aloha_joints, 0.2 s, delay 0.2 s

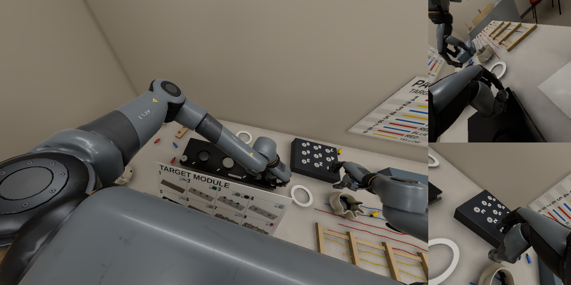R joints 38 104 -90 118 -2 -17 101, 451 -399 107, 0 1 -100, 100 2 0, 52, tips 17 12 124, 27 81 124, 6 81 125, -13 40 67. L joints 74 22 -104 99 61 -25 13, 384 -173 56, 0 0 -100, 5 100 0, 12, tips 14 -26 123, 25 -66 124, 6 -44 72, -13 -40 64. Torso joints 742. Base. Head 17 57. Camera 116 20 683, 52 16 -84, 29 -96 0
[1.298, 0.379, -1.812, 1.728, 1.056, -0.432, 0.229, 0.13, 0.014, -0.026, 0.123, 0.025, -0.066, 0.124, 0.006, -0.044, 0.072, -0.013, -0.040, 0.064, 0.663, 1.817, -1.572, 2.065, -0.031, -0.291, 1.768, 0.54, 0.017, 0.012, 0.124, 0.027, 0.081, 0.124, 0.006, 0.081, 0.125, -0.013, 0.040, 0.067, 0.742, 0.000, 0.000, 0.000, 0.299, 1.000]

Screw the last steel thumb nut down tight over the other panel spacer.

[1.373, 0.315, -1.763, 1.616, 1.687, -0.491, -0.530, 0.00, 0.020, -0.043, 0.118, 0.024, -0.047, 0.118, 0.006, -0.044, 0.067, -0.013, -0.040, 0.060, 0.666, 1.815, -1.573, 2.065, -0.025, -0.293, 1.762, 0.54, 0.017, 0.013, 0.124, 0.027, 0.081, 0.124, 0.006, 0.081, 0.125, -0.013, 0.040, 0.068, 0.742, 0.000, 0.000, 0.000, 0.299, 1.000]
